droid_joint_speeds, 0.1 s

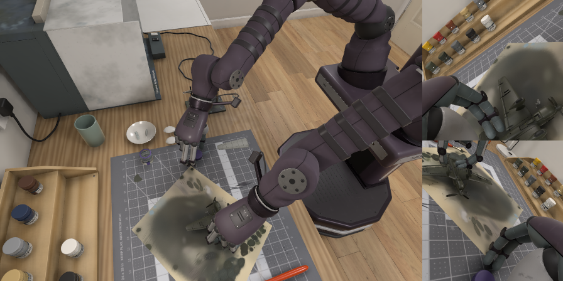R joints -12 60 12 67 -13 28 -29, 750 50 19, 2 3 -100, 64 77 3, 47, tips 15 11 140, 24 73 140, 6 73 140, -9 32 70, -22 31 63. L joints -10 40 -21 98 -65 9 62, 727 299 32, -1 3 -100, -99 -16 0, 22, tips 15 -23 140, 23 -61 140, 6 -61 141, -9 -32 70, -22 -32 63. Torso joints 405. Camera 827 453 634, -17 -57 -80, -97 26 2

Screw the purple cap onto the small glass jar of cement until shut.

[0.00, 0.00, 0.00, 0.00, 0.00, 0.00, 0.00, 0.64, -0.001, 0.050, 0.000, 0.000, -0.052, 0.000, 0.000, -0.052, -0.001, 0.000, 0.000, 0.000, 0.000, 0.000, 0.000, 0.20, -0.17, 0.36, -0.04, 0.10, 0.27, -0.25, 0.80, 0.000, 0.000, 0.000, 0.000, 0.000, 0.000, 0.000, 0.000, 0.000, 0.000, 0.000, 0.000, 0.000, 0.000, 0.000, 0.000]
